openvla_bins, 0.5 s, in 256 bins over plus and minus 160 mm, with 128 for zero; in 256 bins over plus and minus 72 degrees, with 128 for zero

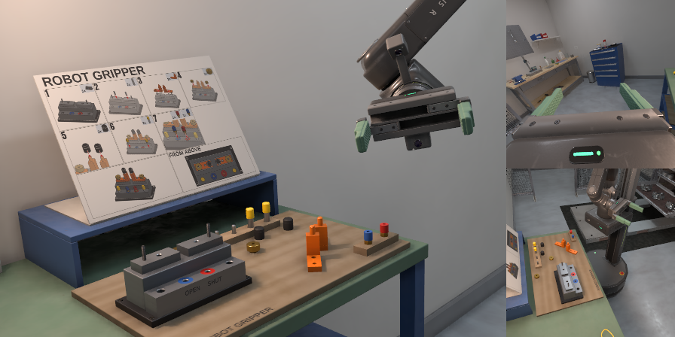R 188 -42 712, -25 32 -91, -94 16 32, 110. Base. Camera 1308, -6 -97 -25

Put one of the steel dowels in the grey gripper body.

128 128 128 128 128 128 255 143 187 113
